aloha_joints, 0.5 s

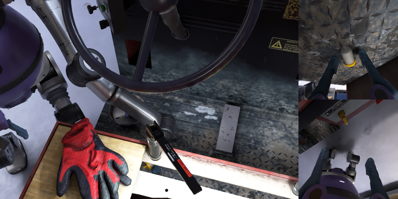R joints 77 16 -82 104 -101 98 -93, 404 -15 359, 0 0 -100, 0 -100 0, 100. L joints 61 1 119 36 102 63 43, 532 372 26, 2 -30 -95, 100 8 0, 57. Torso joints 80. Camera 1001 180 1217, -50 22 -84, 48 87 -5
[1.060, 0.014, 2.070, 0.623, 1.777, 1.094, 0.753, 0.57, 1.349, 0.276, -1.424, 1.815, -1.758, 1.703, -1.631, 1.00, 0.080]

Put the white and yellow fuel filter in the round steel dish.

[1.052, 0.018, 2.071, 0.610, 1.779, 1.087, 0.757, 0.17, 1.349, 0.275, -1.424, 1.815, -1.758, 1.704, -1.631, 1.00, 0.080]
